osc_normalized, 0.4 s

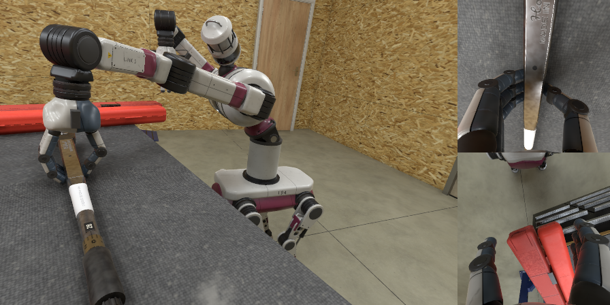R 519 35 321, -2 0 -100, -1 100 0, 126, tips 0 -75 145, 23 74 147, 0 74 147, -23 74 147. L 757 571 210, 10 3 -99, -96 -27 -11, 22, tips 0 20 144, 23 -19 146, 0 -19 147, -23 -19 146. Camera 625 1115 447, -32 -88 -34, -95 31 8

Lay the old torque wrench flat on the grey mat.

[0.000, 0.000, 0.000, 0.000, 0.000, 0.000, -1.00, 0.000, 0.000, 0.000, 0.000, 0.000, 0.000, 0.000, 0.000, 0.000, 0.000, 0.000, 0.000, -0.001, 0.000, 0.019, 0.000, 0.000, 0.000, 0.90, 0.000, 0.000, 0.000, 0.000, 0.004, -0.008, 0.000, 0.000, 0.000, 0.000, 0.000, 0.000]
